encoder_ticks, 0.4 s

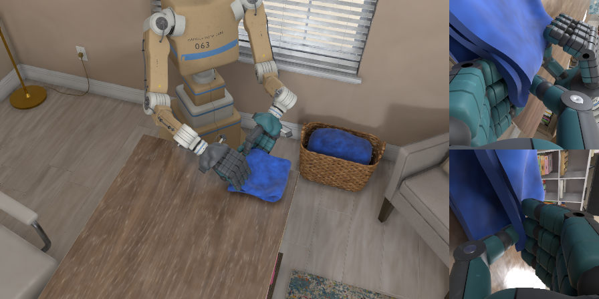R joints 46 27 68 60 -58 -31, 822 -221 850, 70 52 -48, 44 21 87, 0, tips 0 -18 180, 43 6 183, 14 6 183, -14 6 183, -43 6 183. L joints 56 -2 66 -133 75 -47, 719 -124 855, 29 -78 -56, 21 -51 83, 0, tips 0 16 180, 43 -10 184, 14 -10 184, -14 -10 184, -43 -10 184. Torso joints 366. Camera 1728 -751 2145, -61 31 -73, 45 89 0
2568,2358,2827,2734,1389,1690,0,0,-18,180,43,6,183,14,6,183,-14,6,183,-43,6,183,2683,2029,2797,540,2905,1517,0,0,16,180,43,-10,184,14,-10,184,-14,-10,184,-43,-10,184,366

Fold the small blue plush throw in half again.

2567,2367,2818,2744,1373,1661,0,0,6,168,43,-5,178,14,-5,178,-14,-5,178,-43,-5,178,2667,2014,2813,520,2916,1511,0,0,-1,173,43,-2,181,14,-2,181,-14,-2,181,-43,-2,181,366
